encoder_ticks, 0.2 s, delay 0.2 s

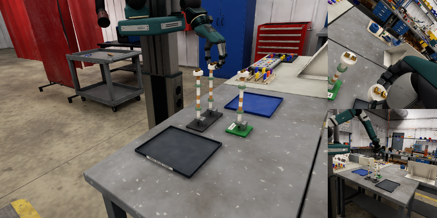R joints -68 44 103 -4 0, 270 566 293, 0 0 -100, 37 93 0, 34, tips 15 22 124, 21 70 125, 5 71 125. Torso joints 877. Base. Camera 969 905 473, -69 -59 -42, -62 78 -8
1272,2551,3215,2002,2047,34,15,22,124,21,70,125,5,71,125,877,0,0,2048

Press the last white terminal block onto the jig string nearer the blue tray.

1255,2529,3264,1975,2047,19,15,31,122,21,64,124,5,67,124,877,0,0,2048
